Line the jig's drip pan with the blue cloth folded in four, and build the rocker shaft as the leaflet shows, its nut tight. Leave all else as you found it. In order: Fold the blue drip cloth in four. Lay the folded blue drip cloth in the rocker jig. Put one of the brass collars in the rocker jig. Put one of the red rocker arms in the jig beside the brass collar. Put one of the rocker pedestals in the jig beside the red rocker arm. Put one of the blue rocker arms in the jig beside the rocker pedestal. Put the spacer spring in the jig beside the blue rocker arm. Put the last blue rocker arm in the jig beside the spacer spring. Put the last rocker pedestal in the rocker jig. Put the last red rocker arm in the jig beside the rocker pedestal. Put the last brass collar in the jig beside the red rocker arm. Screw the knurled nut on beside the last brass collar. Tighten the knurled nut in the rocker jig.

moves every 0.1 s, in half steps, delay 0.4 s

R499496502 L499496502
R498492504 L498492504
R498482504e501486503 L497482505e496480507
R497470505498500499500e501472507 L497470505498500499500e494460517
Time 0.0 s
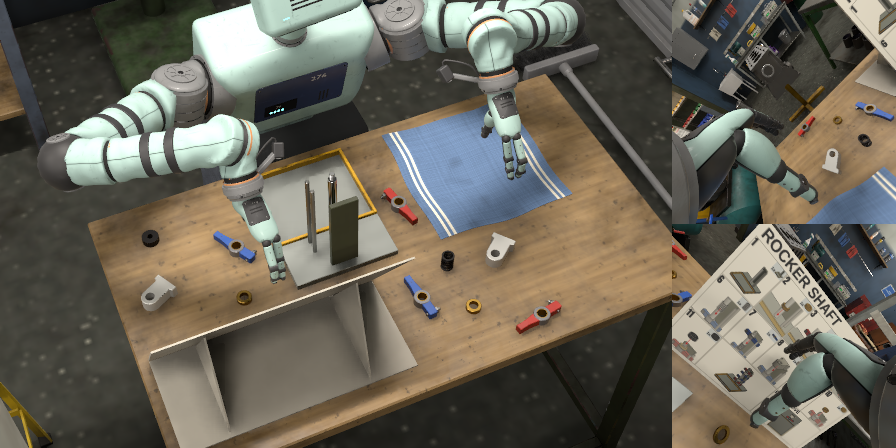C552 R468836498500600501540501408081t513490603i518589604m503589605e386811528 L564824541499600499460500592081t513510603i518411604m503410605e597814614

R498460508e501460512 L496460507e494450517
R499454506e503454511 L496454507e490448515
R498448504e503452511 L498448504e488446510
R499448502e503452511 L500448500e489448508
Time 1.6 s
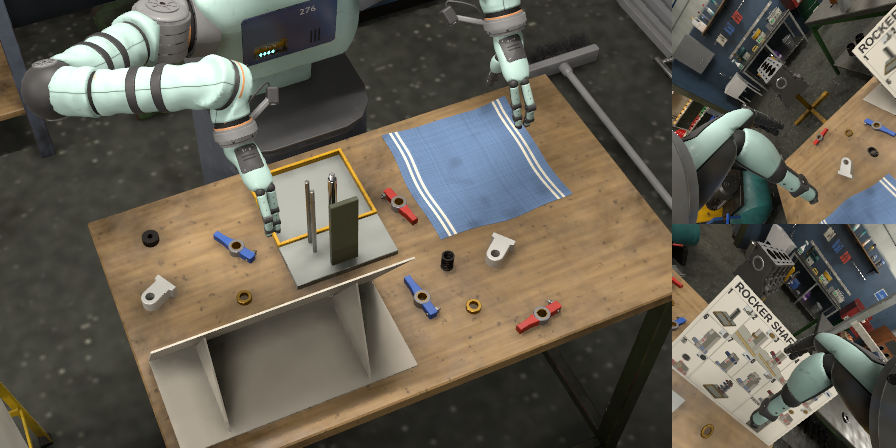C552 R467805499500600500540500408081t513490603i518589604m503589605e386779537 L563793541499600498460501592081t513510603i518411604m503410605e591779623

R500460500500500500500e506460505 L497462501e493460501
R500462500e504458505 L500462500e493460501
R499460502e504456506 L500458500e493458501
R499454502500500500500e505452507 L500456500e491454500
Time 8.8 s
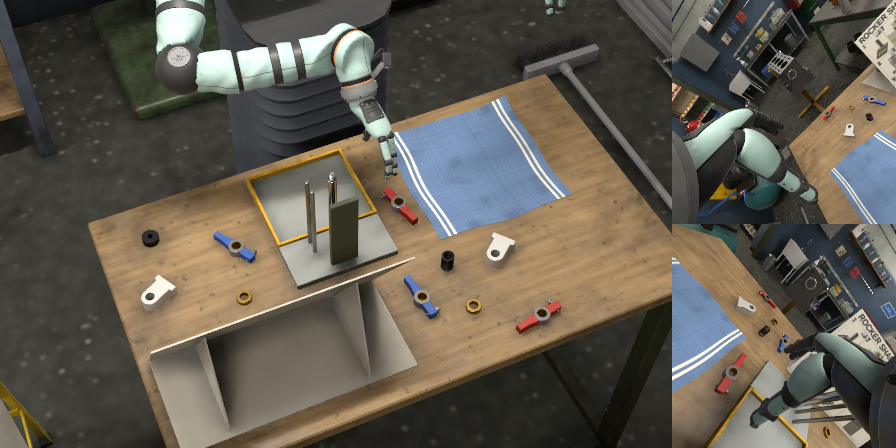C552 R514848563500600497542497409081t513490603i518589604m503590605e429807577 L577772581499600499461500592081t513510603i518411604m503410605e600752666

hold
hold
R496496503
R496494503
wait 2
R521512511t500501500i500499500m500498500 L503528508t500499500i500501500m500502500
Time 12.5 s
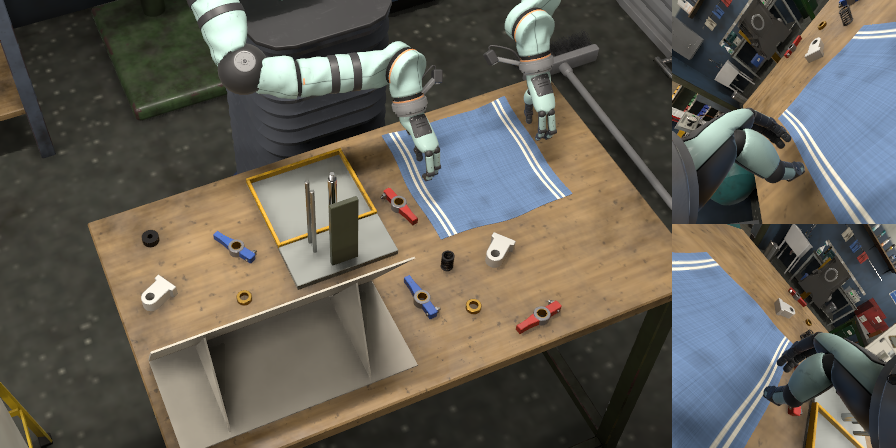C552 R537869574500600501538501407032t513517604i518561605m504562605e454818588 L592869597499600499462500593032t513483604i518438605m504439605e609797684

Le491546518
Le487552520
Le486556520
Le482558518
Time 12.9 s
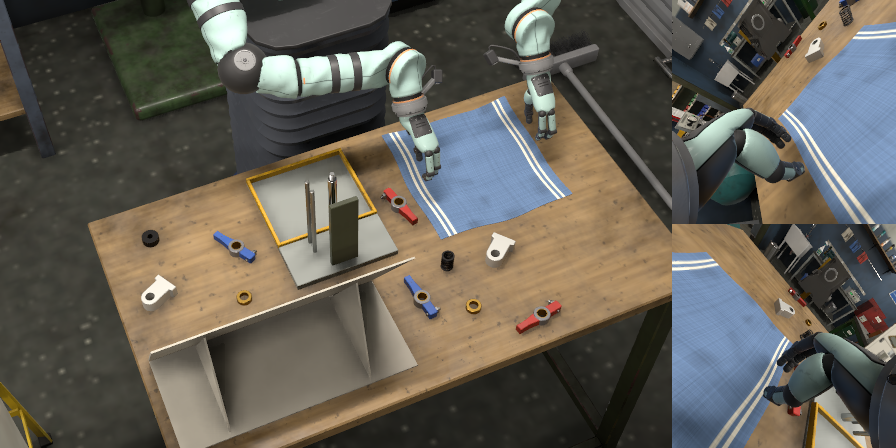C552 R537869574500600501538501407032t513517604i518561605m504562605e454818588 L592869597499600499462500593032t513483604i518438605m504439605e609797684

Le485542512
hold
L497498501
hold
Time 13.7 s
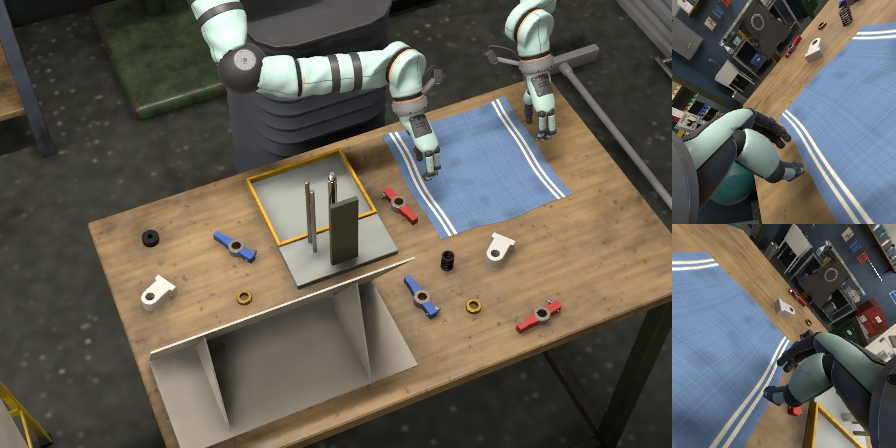C552 R537869574500600501537501407032t513517604i518561605m504562605e454818588 L592869597498600499462500593032t513483604i518438605m504439605e605813690

R485528499496498498500 L483536498
R491526500 L489532499499500497500
R496522498 L497524501499500497500
R497516501 L496516503
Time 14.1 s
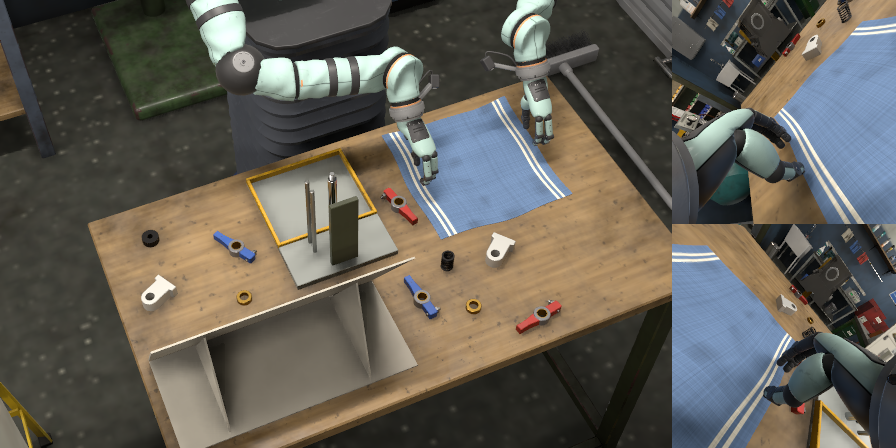C552 R536873574500600500538500408032t513517604i518561605m504562605e453819588 L591874597499600498461502592032t513483604i518438605m504439605e604816690

R497508501 L497508501
R497502501
hold
hold
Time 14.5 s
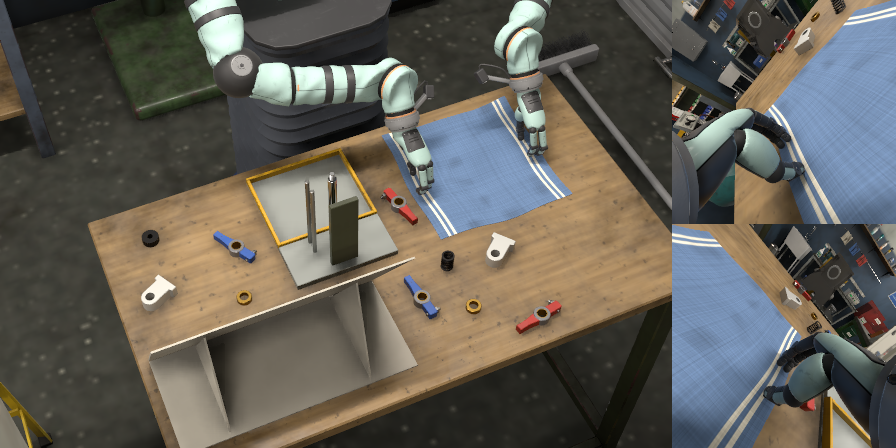C552 R535879573501600499539499408032t513517604i518561605m504562605e451822589 L589881596500600497461503592032t513483604i518438605m504439605e601821689

Rt500502500i500497500m500498500 L499504502t500497500i500503500m500502500
Rt500508500i500492500m500492500 Lt500492500i500509500m500508500
Rt500511500i500488500m500488500 Lt500488500i500512500m500511500
Rt500511500i500489500m500489500 Lt501489500i500509500m500511500
Rt500504500i500494500m500495500 Lt501494500i500506500m500505500
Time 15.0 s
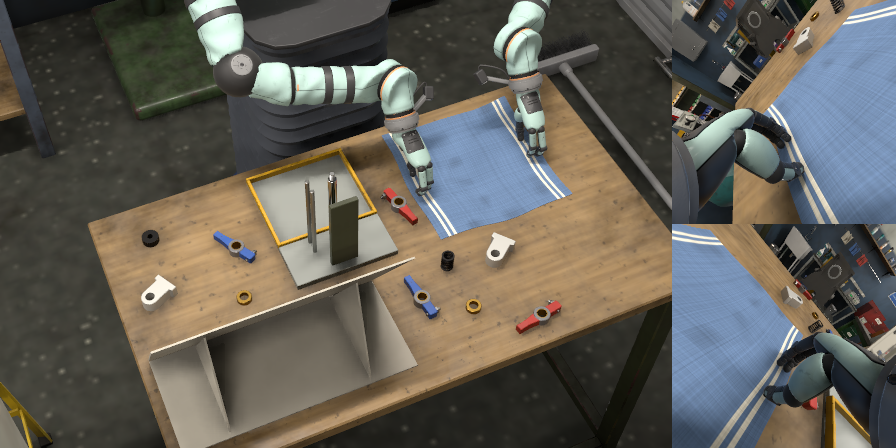C552 R535880574501600499539499408032t513517604i518561605m504562605e451822590 L589881596500600497461503592032t512483604i518438605m504439605e601821689

Rt500503500i500497500m500497500 Lm500503500
Rm500499500 Lt500499500m499500500
Rt501509497i500492497m500496498 Lt501492497i500508497m500504498
Rt502519492i499485494m500493497 Lt502481493i499514494m500507497
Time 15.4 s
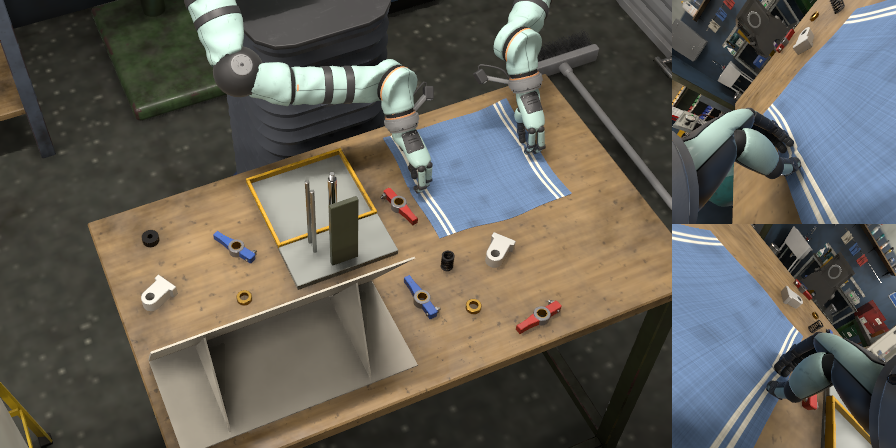C552 R535880574501600499539499408013t513526604i518551606m504552605e452822590 L589881596500600497461503592013t512474604i518448606m504448605e601821689

Rt502522490i499484492m500492496 Lt503478490i499516492m501509496
Rt502516493i499488495m500495498 Lt502483493i499512495m501506498
Rt502514494i500489495 Lt502484493
Rt503512495i501490496 Lt501486494i498510496m500503499
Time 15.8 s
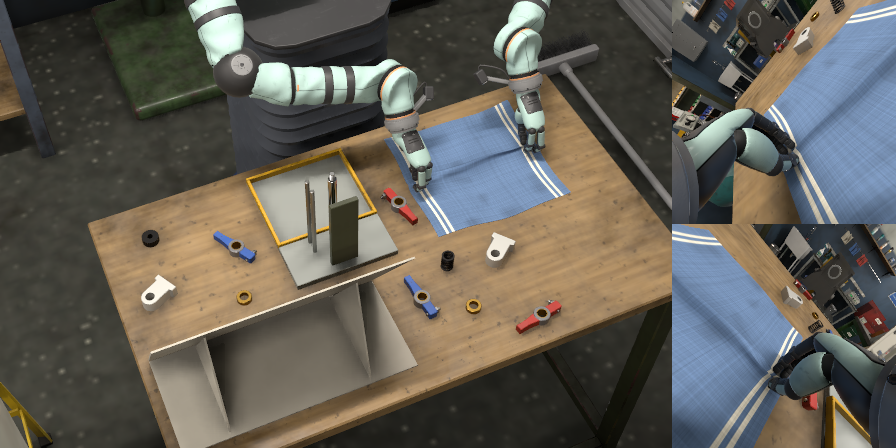C552 R535880573501600499539499408006t513530604i518547605m504549605e452822590 L589881596501600496461504592005t513470604i518452605m503451605e601821689

Rt502509497i499492497m500498500 Lt501489496i498509497
Rt501505499i498495498m500499500 Lt501492498i498507498m500502500
L499500502
R499496502i499494498 L499498502
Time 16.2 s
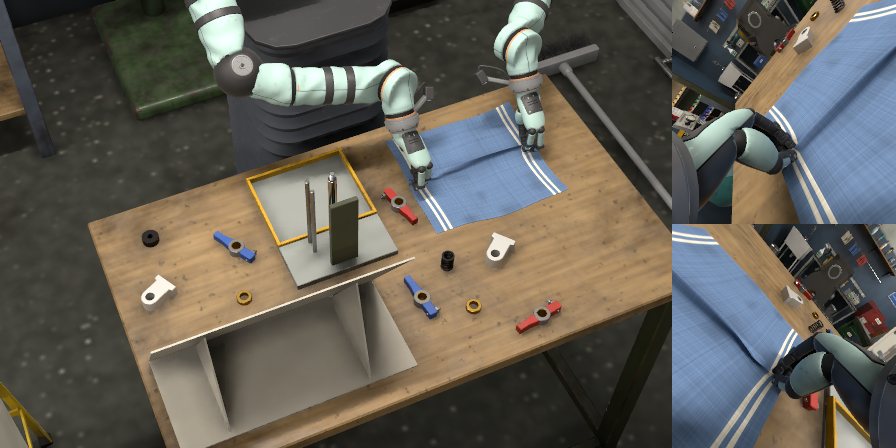C552 R535880573501600499539499408000t513535602i518544604m503544603e451822590 L589881596500600496461504592000t513466602i519456604m504456603e601821689

R499494502i499493498m501498500 L500496500t501491497i499508497m500503499
R497494501 L500494500
R497492501 L498492499
R497490501t501505498m500498499 L498488499m500503499
R497490501 L497490501
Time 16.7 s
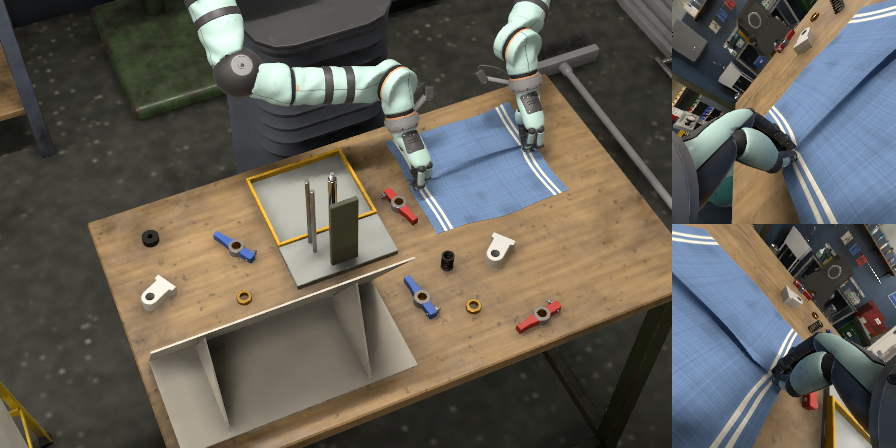C552 R535880574501600499539499408000t512536602i518543604m503544604e451822590 L589881596500600496461504592000t513466603i518455605m504456604e601821689

hold
hold
Ri499494497
hold
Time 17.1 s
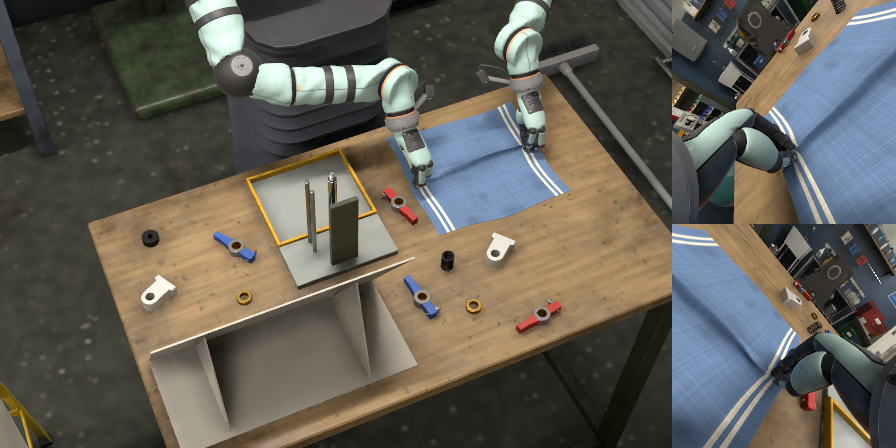C552 R535879573501600499539499408000t512537602i517541604m504543604e451822589 L590880596500600496461503592000t512466603i517456605m504456604e601821689

Rt502503499i500496498m500499500
Rt502494501i501505500m500507501
Rt502483502i501515501m500513501
Rt501479502i501518501m500516501
Ri500518501m500515501
hold
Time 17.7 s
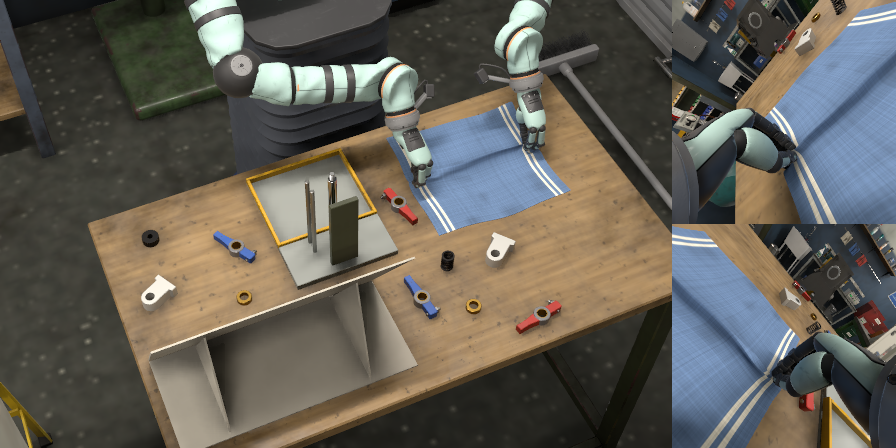C552 R535878573501600499539499408000t511537602i517542604m504543604e451822589 L590880596501600497461503592000t512466603i517456605m504456605e601821689

hold
hold
hold
hold
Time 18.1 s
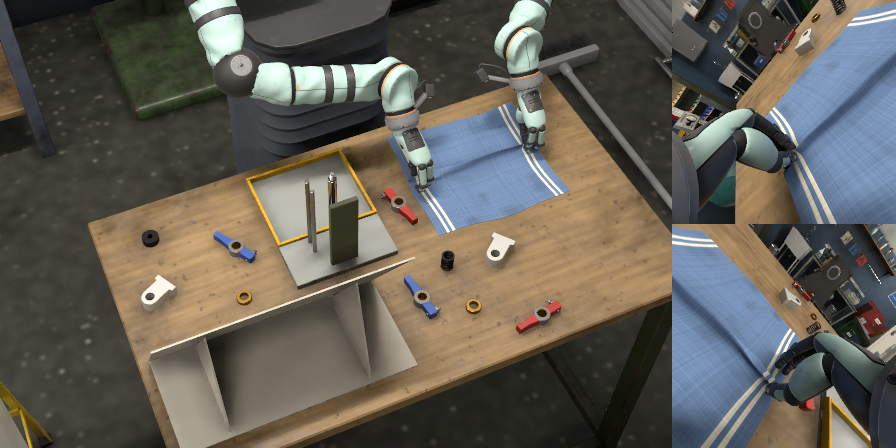C552 R535878573501600499539499408027t512519604i518559605m504559605e451822589 L590880596501600496461503592000t512466603i517456605m504456605e601821689

R499494502
R504490504
R506494505
R503504504
R499510502
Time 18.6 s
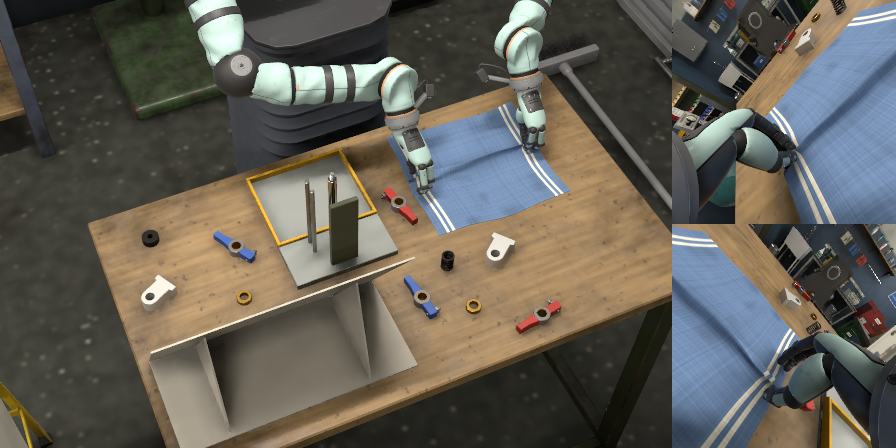C552 R535878573501600499539499408036t512515604i518564605m504563606e451822589 L590880596501600497461503592000t512466603i517456605m504456605e601821689

R497510501
R497506501
hold
hold
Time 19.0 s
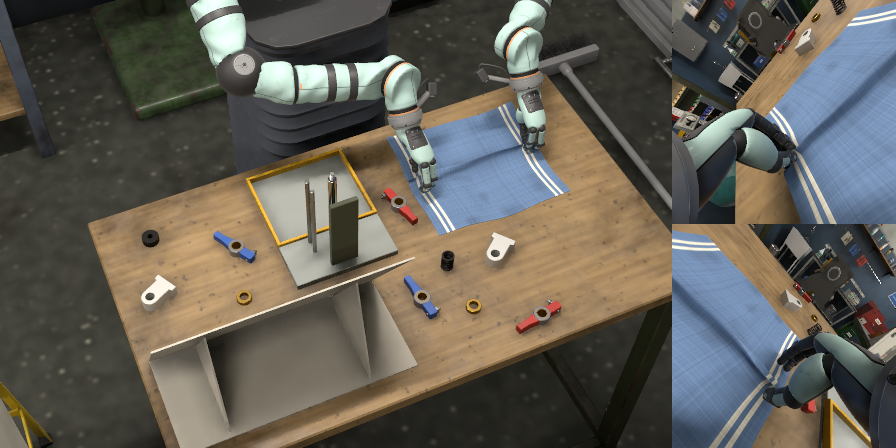C552 R536878574501600499539499408036t512515604i518564605m504564606e453822590 L590880596501600496461503592000t512466603i517456605m504456605e601821689

Rt501505501i500495500m500494500
Rt501510501i500489500m500489500
Rt500512500i500488500m500487500
Rt500513500i500488500m500492500
Rt500505500i500494500m500494500
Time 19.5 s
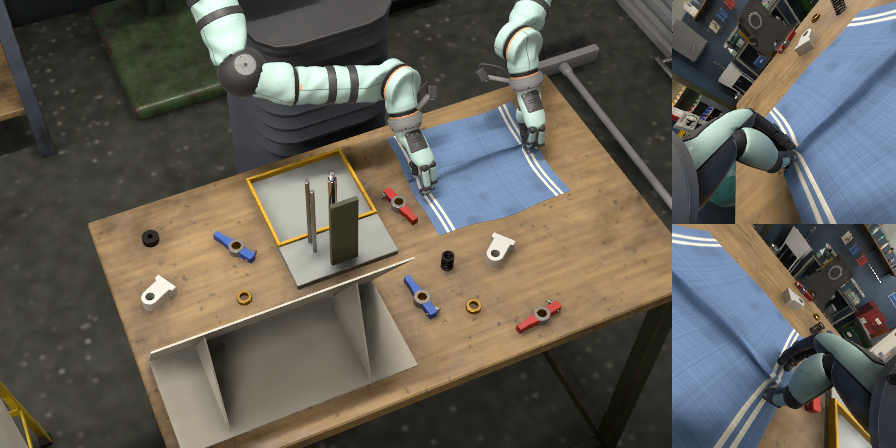C552 R536880574501600499539499408036t512515604i518564605m504563606e453823590 L589880596501600496461503592000t512466603i517456605m504456605e601821689

Rt500504500i500496500
Rt501508497i499493497m500495498
Rt502518493i499487495m500493497
Rt502519493i499487495m500493497
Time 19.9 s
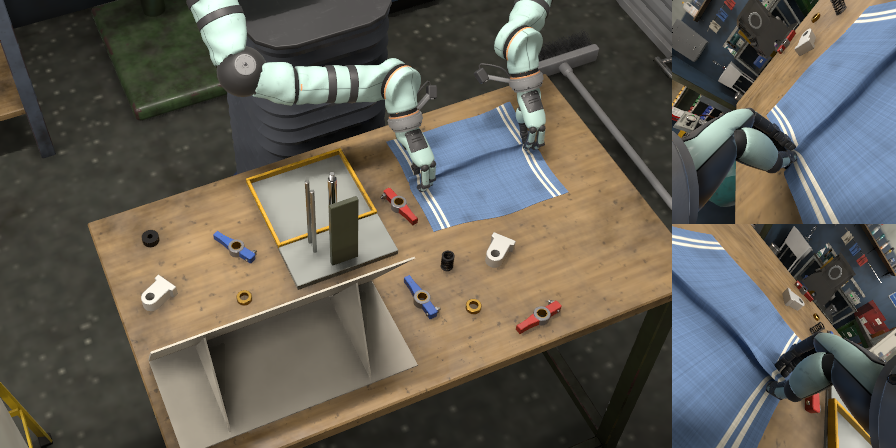C552 R536880574501600499539499408014t512526605i518552606m504552606e453822590 L589880596501600496461503592000t512466603i517456605m504456605e601821689

Rt502513495i499491497m500495498
Rt501511496i499492497m500497499
Rt501508497i500494498
hold
